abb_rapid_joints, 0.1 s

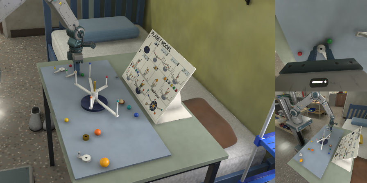R joints -30 54 1 95 -2 32 28, 529 276 25, 0 -1 -100, 7 -100 1, 29. Torso joints 582. Base. Camera 327 -1138 865, 31 77 -56, 95 -31 9
MoveAbsJ [-29.9,53.7,1.0,94.6,-2.2,32.0,28.2], vmax, fine, tool0;
g_MoveTo 28.7;
Set_torso [582.0];
Set_base [0.0,0.0,0.0];

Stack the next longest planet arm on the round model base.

MoveAbsJ [-29.7,52.1,1.1,95.2,-2.1,33.0,28.0], vmax, fine, tool0;
g_MoveTo 18.7;
